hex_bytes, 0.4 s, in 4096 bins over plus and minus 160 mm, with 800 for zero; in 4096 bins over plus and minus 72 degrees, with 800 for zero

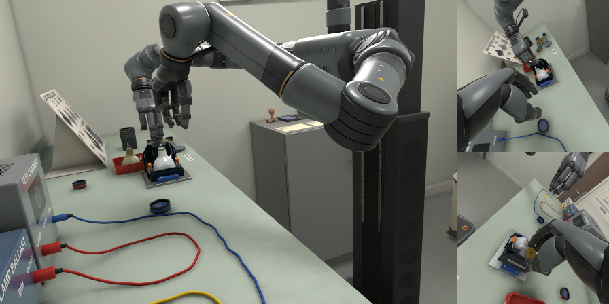R -233 200 1007, -1 100 1, 27 1 -96, 27, tips 17 25 123, 25 68 125, 6 68 125, -13 40 66. L -123 128 776, 0 100 0, 57 0 -82, 31, tips 16 -23 124, 26 -70 125, 6 -71 125, -13 -41 66. Base. Camera 322, -3 26 96, 99 10 0

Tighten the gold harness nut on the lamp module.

8018027FC7FF7FC3B9F9F81B8CC7B77F97BB7DD8007C27DA8028067E2800800800800800800AE8800800800800800800800800800800800800800800800
